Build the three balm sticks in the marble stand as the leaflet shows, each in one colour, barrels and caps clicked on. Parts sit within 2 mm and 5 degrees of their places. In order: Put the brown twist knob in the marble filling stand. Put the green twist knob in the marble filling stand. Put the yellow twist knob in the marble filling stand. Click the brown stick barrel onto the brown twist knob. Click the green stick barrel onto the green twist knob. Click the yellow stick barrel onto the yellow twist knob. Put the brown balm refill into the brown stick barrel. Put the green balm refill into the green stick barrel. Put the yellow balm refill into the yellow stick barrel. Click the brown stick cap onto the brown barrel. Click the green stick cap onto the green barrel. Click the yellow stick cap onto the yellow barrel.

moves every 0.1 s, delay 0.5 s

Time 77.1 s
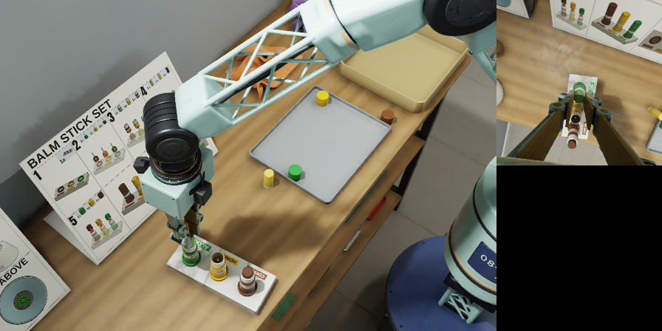C554 R468762398499600502548499588022e568617415

R500505500
R500506500
R500506500
R500506500
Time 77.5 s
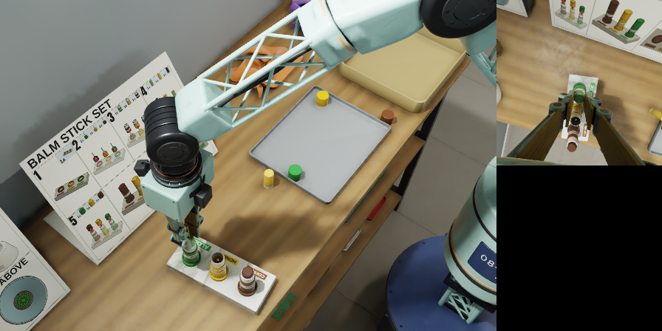C554 R468764398499600502548499588022e567618415

R500505500
R500504500
hold
hold
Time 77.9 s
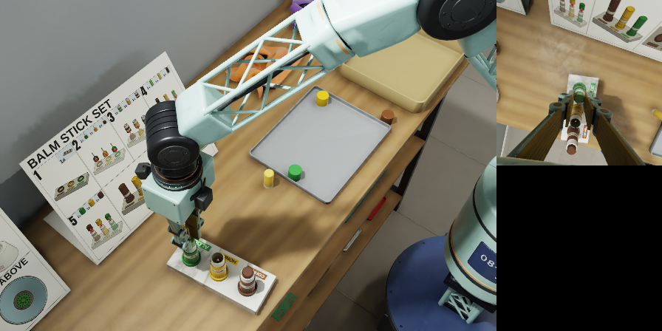C554 R468767398499600502548499588022e567619415

hold
R500501500500500500520
hold
hold
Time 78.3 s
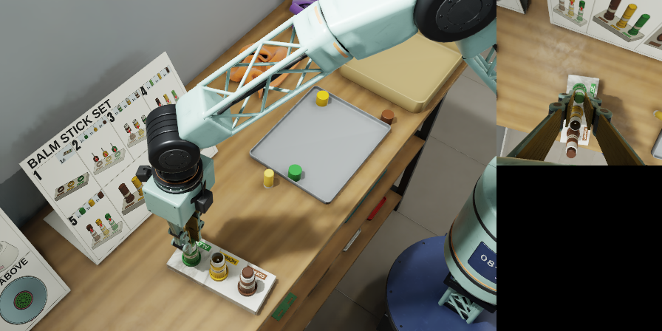C554 R468768398499600502548499588022e566619414

hold
R500501500
hold
hold
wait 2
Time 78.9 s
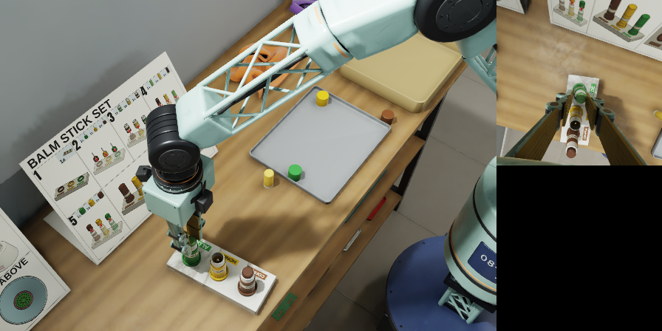C554 R468768398499600502548499588043e566619414

R502489503
R506479507
R516474519
R525481530
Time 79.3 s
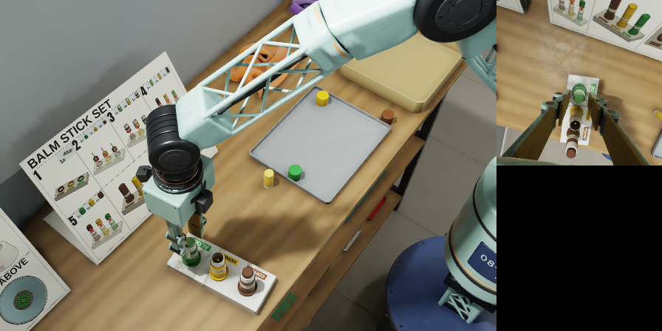C554 R468768398499600502548499588042e566619414

R532490540
R536498544
R536507546
R537510545
R536512545
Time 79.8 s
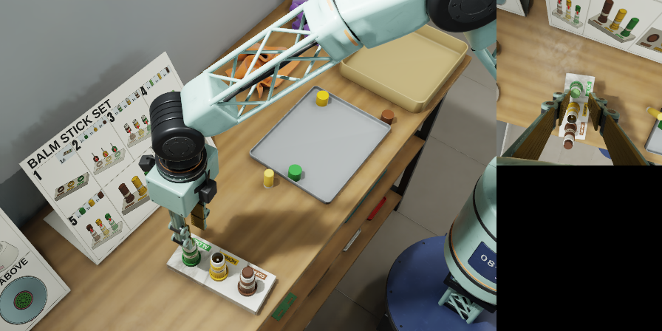C554 R472761403499600502548499588042e574612419

R537513544
R536515545
R535516543
R532519540
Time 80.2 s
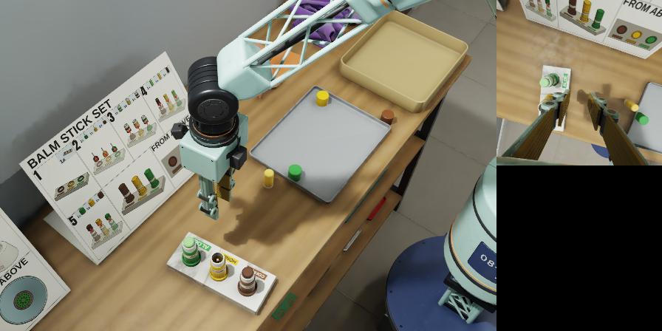C554 R486761421498600501548500588042e584605429

R528521535
R519521524
R510518513
R504511504
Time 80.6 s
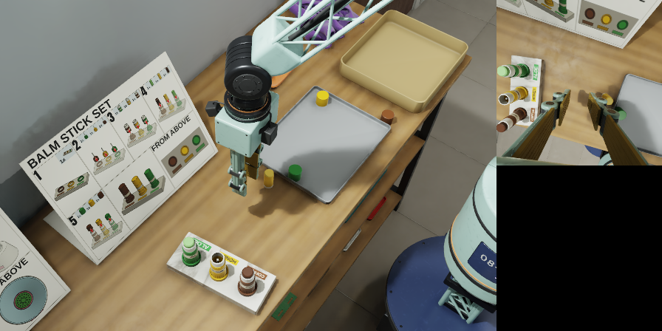C554 R501767439498600500548501588042e590601437

hold
R500500500
hold
hold
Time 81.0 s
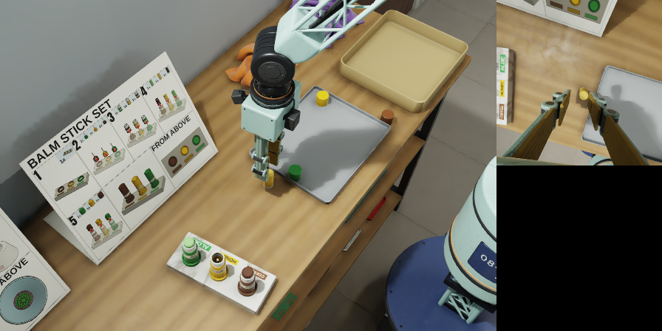C554 R511775451498600500548501588042e589601443

hold
R500505500
R500510500
R500512500
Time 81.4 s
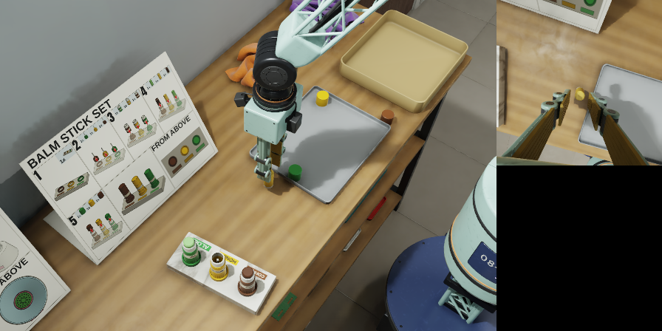C554 R512777452499600502548499588042e589602443

R500509500
R500505500
R500503501
hold
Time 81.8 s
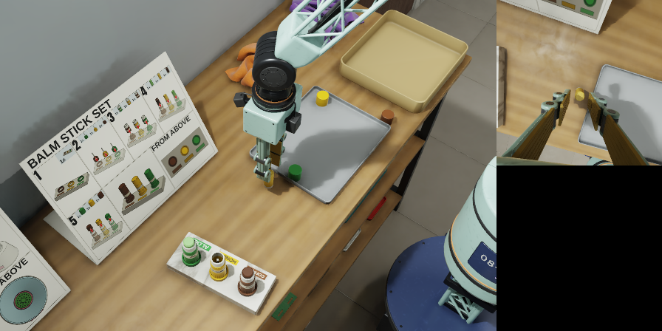C554 R512778452499600502548499588042e587603443

hold
hold
R500500500500500500460
R500500500500500500460
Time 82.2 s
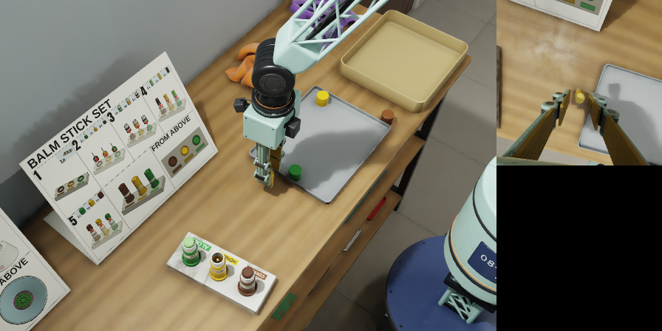C554 R512781452499600502548499588042e585604443

R500500500500500500460
R500500500500500500462
hold
hold
hold
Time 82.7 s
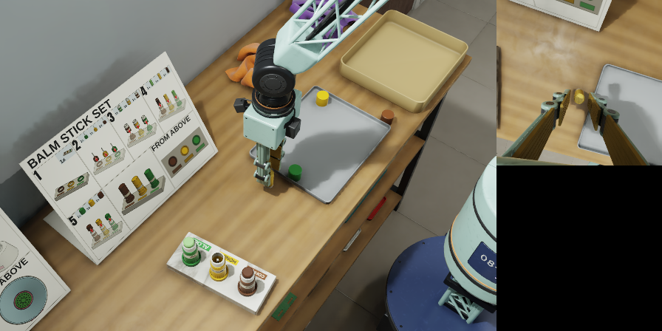C554 R512781452499600502548499588042e585604443

hold
R500490499
R499478497
R495464488
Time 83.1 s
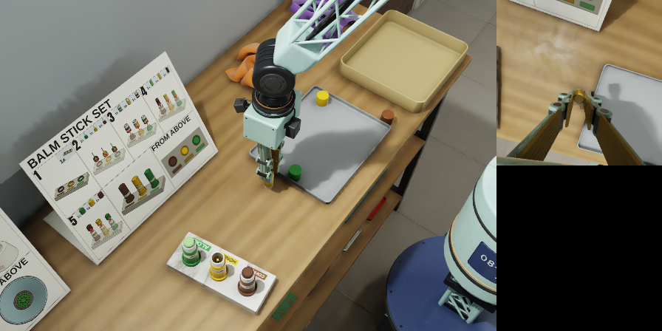C554 R512781452499600502548499588022e585604443

R490460478
R486462467
R482468459
R479475454
R478478453
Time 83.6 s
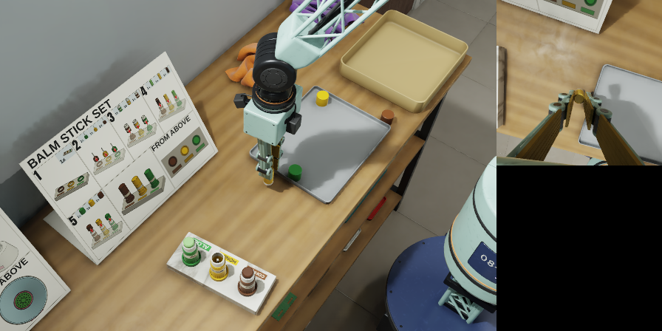C554 R511773450498600502548499588022e591600442

R477481452
R477483451
R478484450
R478485450
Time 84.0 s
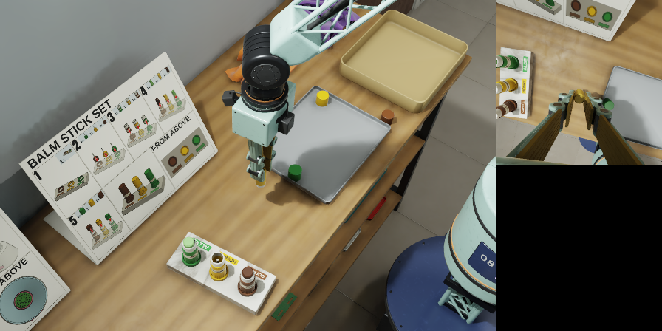C554 R504759435499600503548498588022e595598433

R478489449
R478495449
R480506454
R483515463
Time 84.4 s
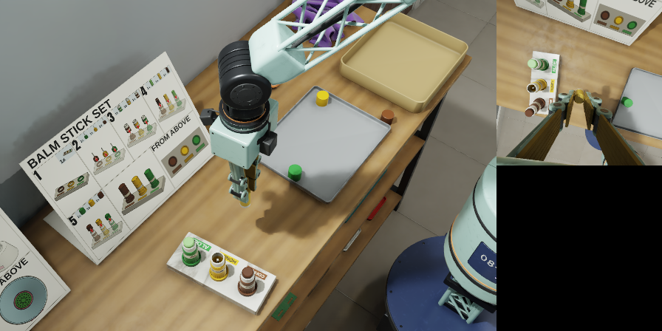C554 R495752415500600503548497588022e592600424

R488521477
R494519489
R498512497
hold
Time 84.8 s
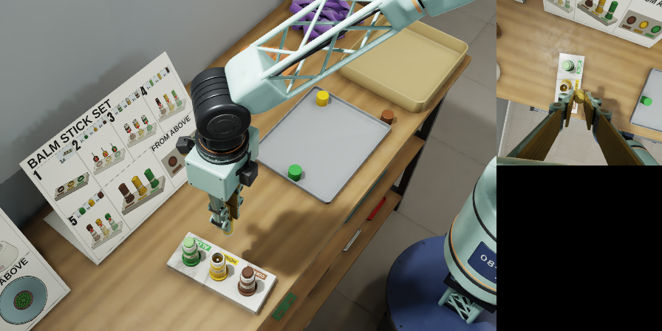C554 R487749395500600503548497588022e586604415

hold
hold
R500501500
R500503501
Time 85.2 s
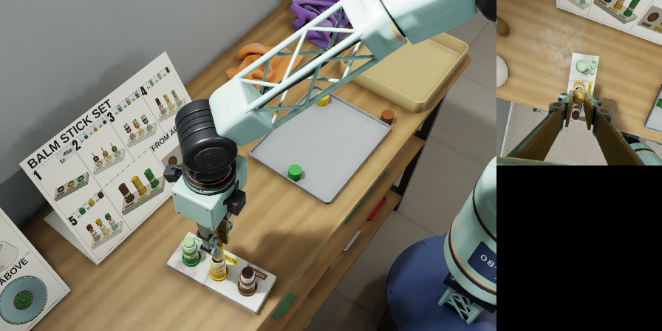C554 R483756389500600502548498588022e581608411

R499504501
R499505501
R499505500
R500506500
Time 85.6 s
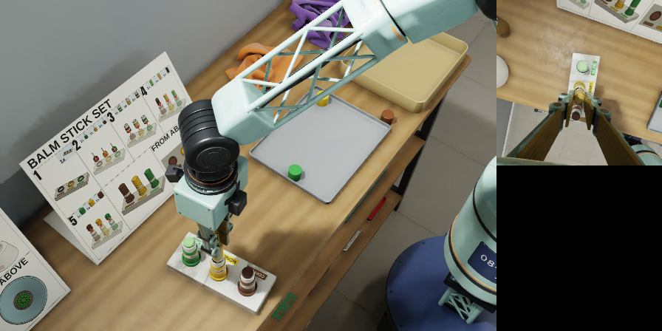C554 R483756389499600502548499588022e581608412

R500506500
R500505500
R500505500
R500505500
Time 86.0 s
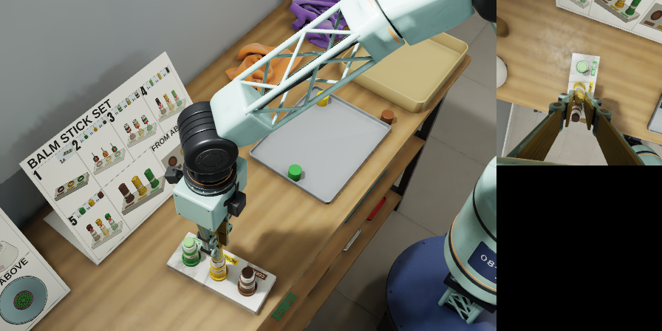C554 R483758389499600502548499588022e580609412

R500506500
R500505500
R500506500
R500505500
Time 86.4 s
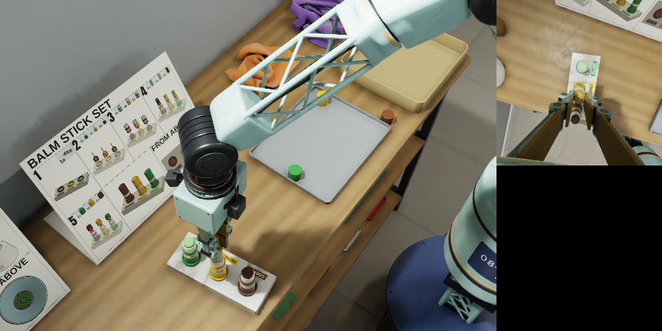C554 R483760389499600502548499588022e579609411

R500506500
R500505500
R500506500
R500505500
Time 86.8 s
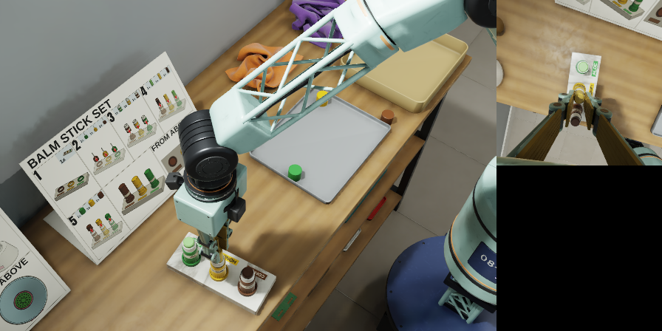C554 R483762389499600502548499588022e578610411

R500505500
R500505500
R500506500
R500506500
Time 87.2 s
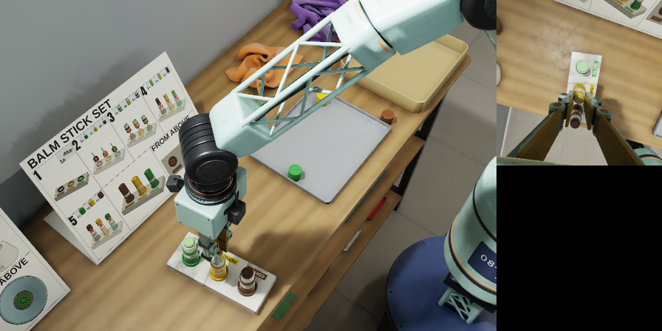C554 R483765389499600502548499588022e577611411

R500505500
R500503500
hold
hold
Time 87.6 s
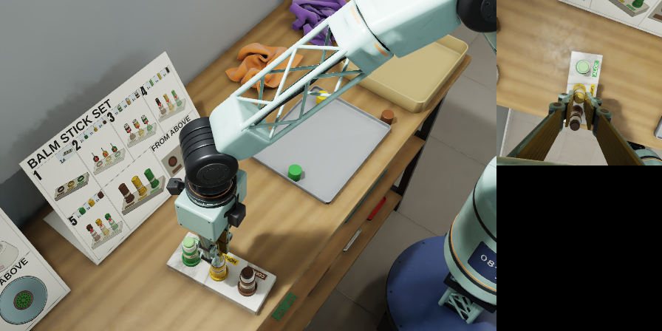C554 R483767389499600502548499588022e576612411

R500500500500500500520
hold
hold
hold
hold
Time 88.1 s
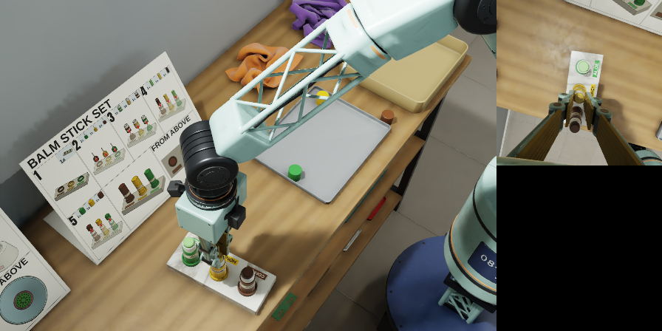C554 R483768389499600502548499588022e575612411

hold
hold
hold
R502490502500500500507
R505479506
